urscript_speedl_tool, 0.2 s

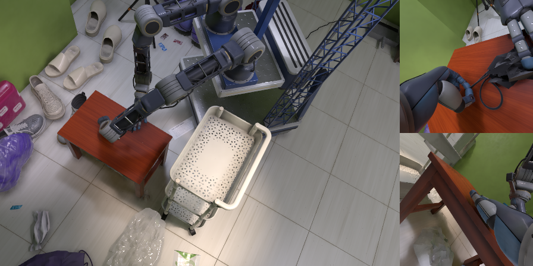R -58 1530 746, 0 93 -36, -15 -36 -92, 25, tips 46 87 62, 22 120 82, 4 129 85, -15 121 82. L -206 1488 672, 0 100 0, 48 0 -88, 0, tips 15 -33 90, 16 -43 92, 6 -38 53, -8 -36 47. Camera 1842, 14 90 41, 99 -16 0

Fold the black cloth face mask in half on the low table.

speedl(in_tool([0.000, 0.000, 0.000, 0.00, 0.00, 0.00]), a=5) # right
rq_move(175) # right
set_thumb([0.000, 0.000, 0.000]) # right
set_index([0.000, 0.000, 0.000]) # right
set_middle([0.000, 0.000, 0.000]) # right
set_ring([0.000, 0.000, 0.000]) # right
speedl(in_tool([0.003, 0.016, -0.041, 0.01, -0.04, -0.04]), a=5) # left
rq_move(255) # left
set_thumb([0.000, 0.000, 0.000]) # left
set_index([0.000, 0.000, 0.000]) # left
set_middle([0.000, 0.000, 0.000]) # left
set_ring([0.000, 0.000, 0.000]) # left
